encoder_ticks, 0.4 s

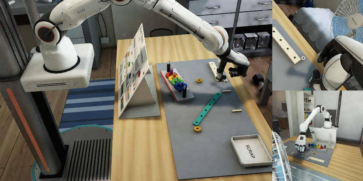R joints 9 58 68 31 32 -70, 843 -43 67, -1 -1 -100, 93 37 -2, 13, tips 24 42 154, 25 91 156, 9 61 105, -14 57 93, -30 55 85. Torso joints 586. Base. Camera 427 -1044 842, -2 78 -63, 100 -3 -7
2154,2705,2818,2404,2417,1250,13,24,42,154,25,91,156,9,61,105,-14,57,93,-30,55,85,586,0,0,2048

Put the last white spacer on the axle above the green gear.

2148,2804,2656,2422,2609,1059,13,24,43,154,25,92,156,9,62,106,-14,57,94,-30,55,85,586,0,0,2048
